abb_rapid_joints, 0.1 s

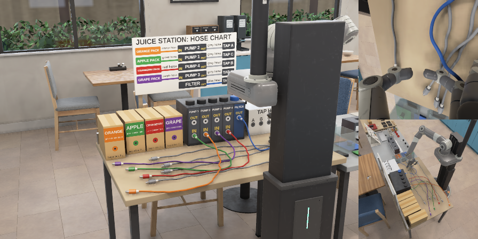R joints 73 84 47 104 -107 77 -1, 371 -261 849, -34 -2 -94, 94 5 -34, 22, tips 0 -24 158, 30 123 159, 0 21 160, -30 125 157. Torso joints 980. Base. Camera -1181 764 1508, 92 -28 -29, -30 -96 -2
MoveAbsJ [73.5,84.1,47.3,103.7,-106.9,77.4,-0.7], vmax, fine, tool0;
g_MoveTo 21.6;
Set_thumb [0.0,-23.7,157.7];
Set_index [30.3,122.7,158.9];
Set_middle [0.0,21.2,160.1];
Set_ring [-30.3,124.8,156.6];
Set_torso [979.6];
Set_base [0.0,0.0,0.0];

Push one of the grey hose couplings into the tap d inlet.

MoveAbsJ [72.5,84.8,47.9,107.0,-108.5,77.7,3.9], vmax, fine, tool0;
g_MoveTo 21.8;
Set_thumb [0.0,-23.9,157.7];
Set_index [30.3,125.2,156.4];
Set_middle [0.0,21.3,160.0];
Set_ring [-30.3,124.9,156.6];
Set_torso [980.5];
